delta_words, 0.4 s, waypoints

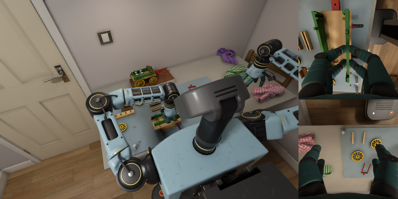R 493 594 599, 0 100 0, -94 0 -33, 112, tips 19 -66 131, 19 66 131, -19 66 131, -19 -66 131. L 52 695 481, -2 100 5, 31 5 -95, 0, tips 18 6 130, 19 -9 131, -19 -8 131, -19 7 130. Base. Camera 1629, -6 74 67, 100 8 0

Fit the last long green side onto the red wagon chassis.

R right 0 L right 2 down 14 near 2 tipaway 0t500470479i500544460m500544458r500460463 B500500500
